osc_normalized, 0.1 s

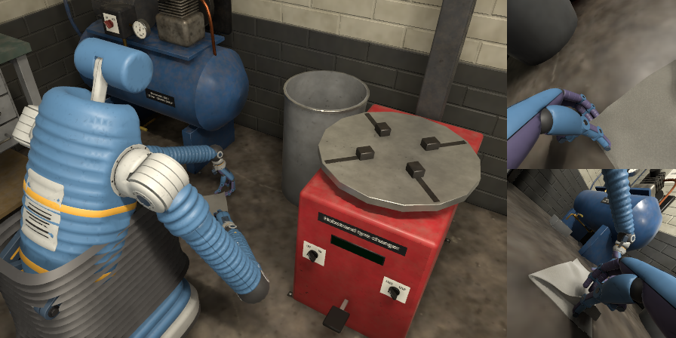R 666 20 29, 31 43 -85, 57 63 53, 35, tips 16 18 145, 24 68 142, 6 68 142, -9 31 70. L 870 157 27, -35 20 -92, -60 71 38, 38, tips 15 -15 144, 24 -68 142, 6 -68 142, -9 -31 71. Camera -513 -952 1584, 66 43 -62, 54 -84 -1

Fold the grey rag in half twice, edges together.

[0.000, -0.008, 0.014, -0.032, 0.025, -0.014, 0.18, 0.000, 0.000, 0.000, 0.000, 0.000, 0.000, 0.000, 0.000, 0.000, 0.000, 0.000, 0.000, 0.005, -0.004, 0.013, -0.018, -0.017, -0.001, 0.34, 0.000, 0.000, 0.000, 0.000, 0.000, 0.000, 0.000, 0.000, 0.000, 0.000, 0.000, 0.000]
